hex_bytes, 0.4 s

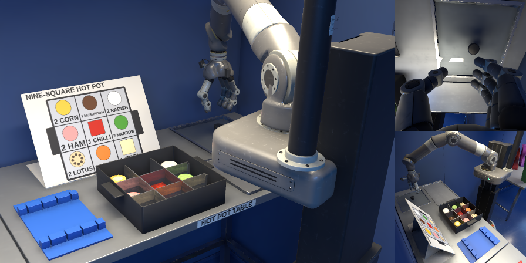R 89 577 1658, 1 100 0, 81 -1 59, 58, tips 0 -41 176, 30 39 178, 0 40 178, -30 39 178. Base. Camera 725, 1 38 92, 100 -3 0

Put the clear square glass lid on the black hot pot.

9169C09B981C7FD8009F2800800800800800800800800800800800800800800800
